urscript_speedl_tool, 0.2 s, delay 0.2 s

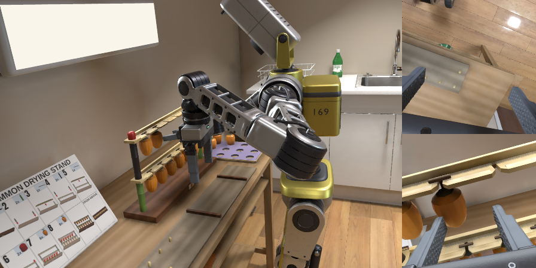R -159 432 1327, -85 25 47, 48 0 88, 62. L -30 358 818, 0 100 0, -29 0 -96, 110. Base. Camera 1489, -3 31 95, 100 9 0

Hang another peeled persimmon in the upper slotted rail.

speedl(in_tool([-0.048, 0.231, 0.027, -0.07, 0.00, 0.01]), a=5) # right
rq_move(112) # right
speedl(in_tool([0.000, 0.000, 0.000, 0.00, 0.00, 0.00]), a=5) # left
rq_move(0) # left
set_base([0.000, 0.000, 0.00])
